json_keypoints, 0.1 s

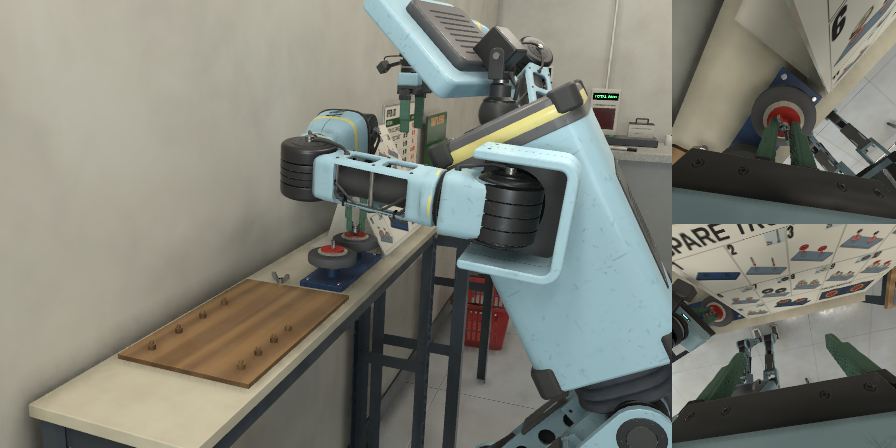R 365 -300 285, 0 0 -100, 0 -100 0, 110. L 424 -95 80, -1 -1 -100, -92 -39 1, 17. Base. Camera -41 1190 421, 36 -90 -24, -93 -38 2
{"right": {"points": [365.4, -300.5, 404.9, 365.4, -235.5, 284.9, 365.4, -365.5, 284.9]}, "left": {"points": [424.4, -94.3, 200.3, 407.0, -102.3, 80.4, 440.6, -88.2, 80.1]}, "base": [0.0, 0.0, 0.000]}

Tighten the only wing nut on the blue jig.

{"right": {"points": [365.4, -300.4, 404.9, 365.4, -235.4, 284.9, 365.4, -365.4, 284.9]}, "left": {"points": [424.7, -95.1, 200.3, 395.2, -110.7, 80.6, 452.4, -80.4, 80.1]}, "base": [-0.1, 0.2, 0.000]}
